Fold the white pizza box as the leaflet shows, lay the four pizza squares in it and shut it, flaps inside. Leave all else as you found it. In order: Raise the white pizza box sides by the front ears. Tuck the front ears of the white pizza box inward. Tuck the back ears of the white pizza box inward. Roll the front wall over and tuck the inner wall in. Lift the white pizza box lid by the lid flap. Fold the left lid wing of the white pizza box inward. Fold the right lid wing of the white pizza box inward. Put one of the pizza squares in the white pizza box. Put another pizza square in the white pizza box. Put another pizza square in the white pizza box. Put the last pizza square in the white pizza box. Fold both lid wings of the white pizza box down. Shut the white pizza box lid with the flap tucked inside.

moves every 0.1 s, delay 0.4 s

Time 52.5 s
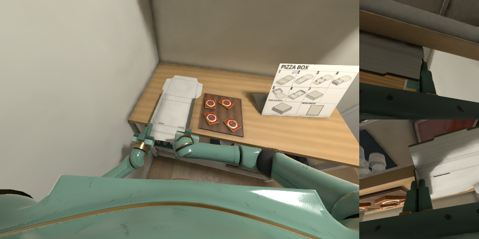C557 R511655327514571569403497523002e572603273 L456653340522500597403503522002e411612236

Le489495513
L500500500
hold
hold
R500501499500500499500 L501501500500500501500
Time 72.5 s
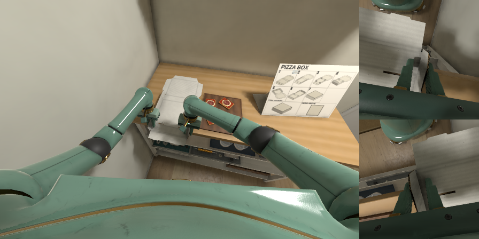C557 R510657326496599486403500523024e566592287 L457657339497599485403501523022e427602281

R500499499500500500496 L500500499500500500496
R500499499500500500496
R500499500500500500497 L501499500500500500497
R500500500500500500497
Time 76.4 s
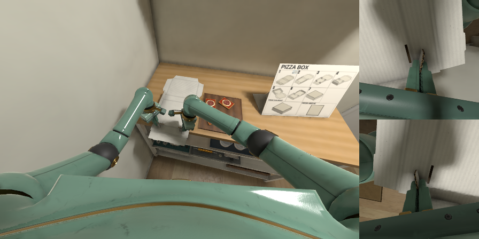C557 R504657332486599498483500599003e565594284 L464657341512599492441501420002e434605277

R502499503500511499500 L500499503501489501500
R501500501501504500500 L500499501501496500500
hold
hold
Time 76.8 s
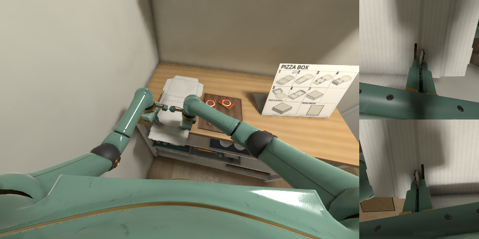C557 R504657334486599502511500599003e565595284 L465657343514599495465500406002e436606277

hold
hold
R501499500500504499500 L499499501500496501500
R502499502500512499500 L499499503500488501500
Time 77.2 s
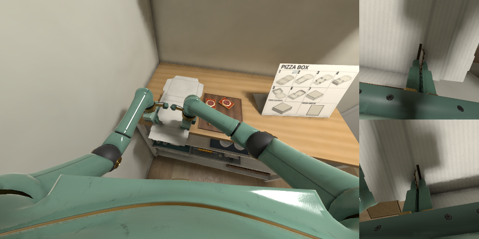C557 R504657335486599504521499598003e565595283 L466657344515599497475501403002e436606276

R503500503500517499500 L499499504500482501500
R503500504500519500500 L499499505500481501500
R504500504500520499500 L499499505501480501500
R504500504500520499500 L499499505501480501500
R504500504500519499500 L498500505501481501500
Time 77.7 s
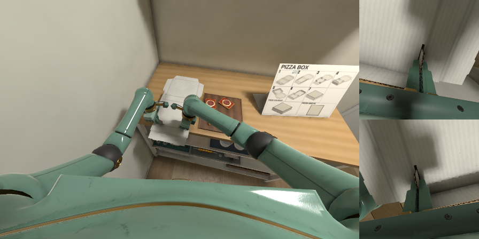C557 R505657335486599505531499595003e565595283 L466657345515599498485500401002e437606276

R503500503500518499500 L498500504500482500500
R504500503500517499500 L498500504500483500500
R504499502500516500500 L498500503500484501500
R504499502500514500500 L498500503500486501500
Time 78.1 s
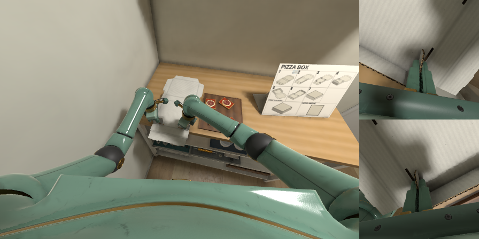C557 R506657337488599509556500583003e564596283 L466657347514599503513501401002e439606275

R503500501500512499500 L498500502501489501500
R502500500500508499500 L498499502501492500500
R502500500500505499500 L499499501500495500500
L500499500500497501500
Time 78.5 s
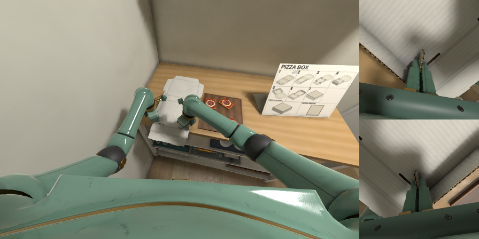C557 R507657338490599511574500567003e563597282 L465657348514599506536500407002e441607275

hold
R501500500500500500500
hold
hold
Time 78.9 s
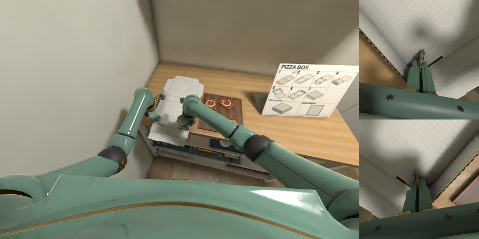C557 R507657339492599512581500559003e563597281 L465657349513599507546500411002e441607275

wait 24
R500499499
hold
hold
hold
hold
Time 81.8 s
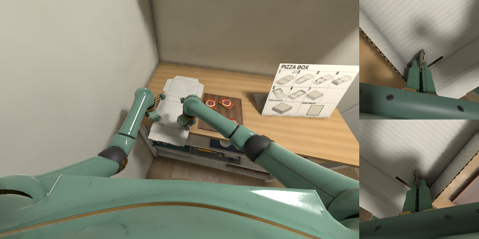C557 R508657339492599512581500558003e563597281 L465657349512599507546501411002e442607274

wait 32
R500500499500494499500 L500499499500506500500
R498500497500488499515 L501499497500512500514
R497500496500485499512 L502499495501515500512
R495500494500484500530 L502500492501516500516
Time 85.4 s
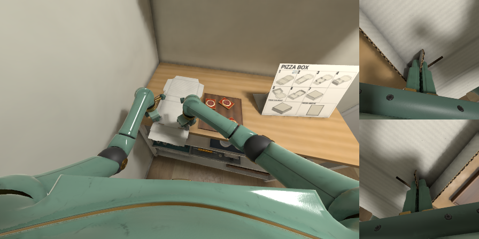C557 R507657339492599512581500559003e563597281 L465657349512599507546501411002e442607275

R495499493500483500500 L502500490500517500500e499502496
R495499492500483500525 L501499491500517500528
R496498492500484500500 L501498492500516500500
R497497493500486500500 L500497493500514500500
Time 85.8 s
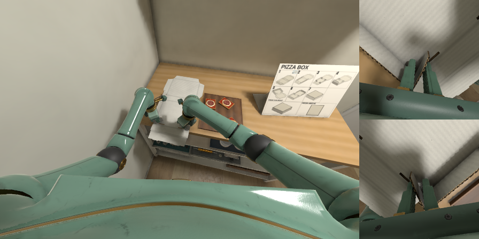C557 R506657338491599510570499571015e563597282 L465657348514599506531501405014e441607275

R498491496500492500500 L500492495500508500500
R499486498 L500486498
R500481501500503500500 L500482500499497500500
R500480502500506500500 L501481502499494500500
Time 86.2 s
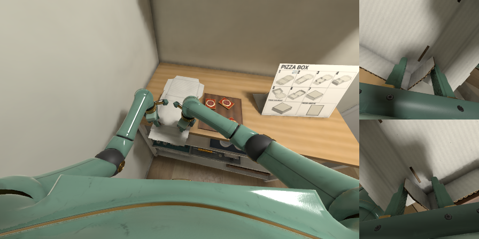C557 R505657335488599508551499586045e564597282 L466656344514599502507501400044e439608273

R501483503500510500500 L500483503500490500500
R501488503499513500500 L500487504500487500500
R503493504499512500500 L501493505500488500500
R504497505500511500500 L501497506500489500500
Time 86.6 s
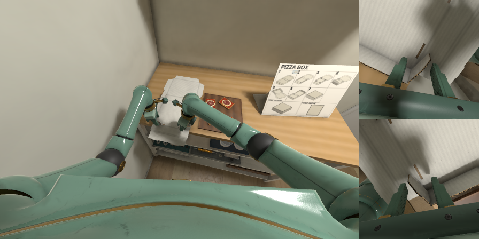C557 R504651335488599508550499587045e566596283 L466651344515599502505501400044e440608273

R506500506500512500500 L500500508500488500500
R507500507500513500500 L500500509500487500500
R508500509500514500500 L500500510500486500500
R509500510500516500500 L500500511500484500500
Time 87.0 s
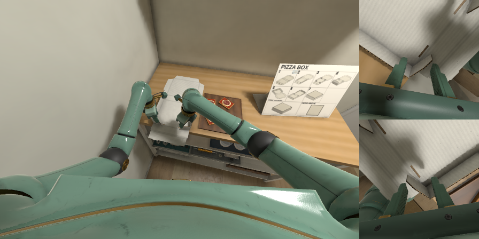C557 R505646336489599509563500577045e566595284 L466646346514599504522501402044e443607274

R510500510500518500500 L500499512500482500500
R510500510500519500500 L500499512500481500500
R510500510500519500500 L500500512500481501500
R510500511500519499500 L500500514501480501500
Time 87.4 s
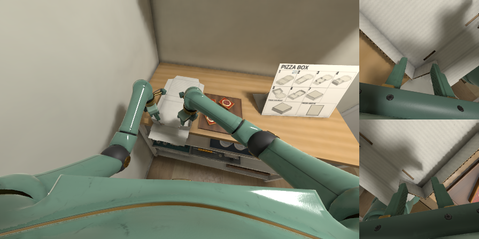C557 R508646339491599511577500564045e566595284 L466647349513599506540501408044e444606276

R510500511501520499500 L500500514501480500500
R510500510501520500500 L499500513500480500500
R511500510500520500500 L499499513500481500500
R511500510500519500500 L500499512501481500500
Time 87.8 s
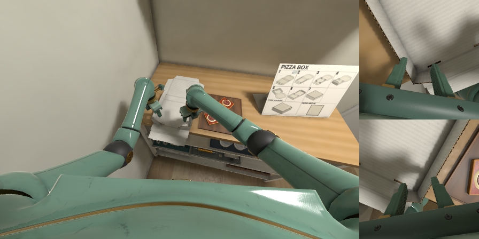C557 R512647344494599512591500540045e565594284 L466647355510599509564501423044e447604279

R510500510500518500500 L500500512501482500500
R508500509500517500500 L499501511500483500500
R508500508500515500500 L499500510500485500500
R508499508501514500500 L500500508500486500500
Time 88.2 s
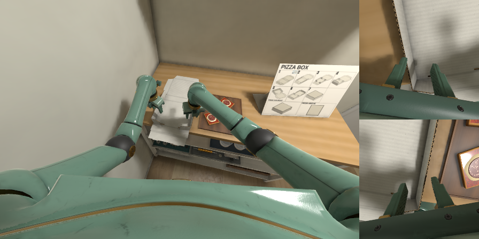C557 R517647348499599513599499512045e564593285 L466647361507599512583501444044e449601283

R507499507501512500500 L500499507501488500500
R505500505500510500500 L500499506501490500500
R503500502 L500499504500494500500
R501499501500502500500
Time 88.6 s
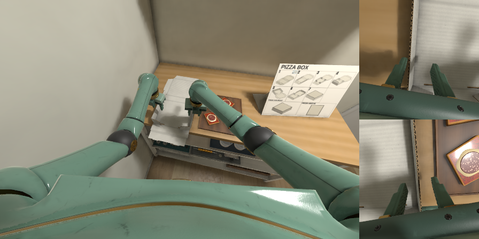C557 R520647352502599513599500489045e562592286 L465647365504599513594501465044e451597286

hold
hold
hold
hold
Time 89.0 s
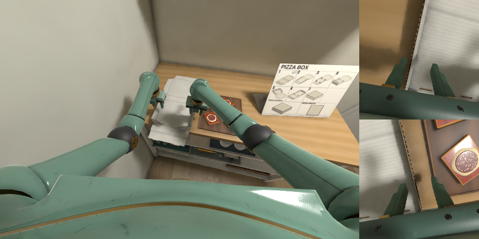C557 R522647354503599513597500477045e561591287 L465647367503599514597501477044e452595288

hold
R499499498 L499500499
hold
R500500499
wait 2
B501500500
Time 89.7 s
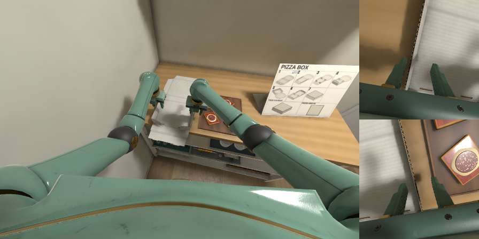C557 R522647354503599513597500477045e561591287 L465647367503599514597501477044e451595288

B504500500
B508499500
B512499500
B516499500
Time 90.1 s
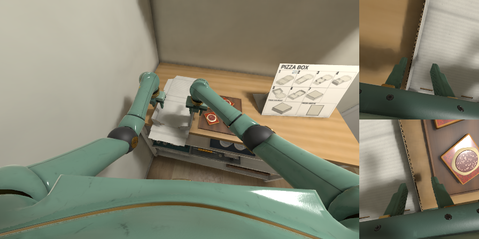C557 R522647354503599513597500477045e561591287 L465647367503599514597501477044e451595288

B520499500
B522499500
B524498500
B526498500
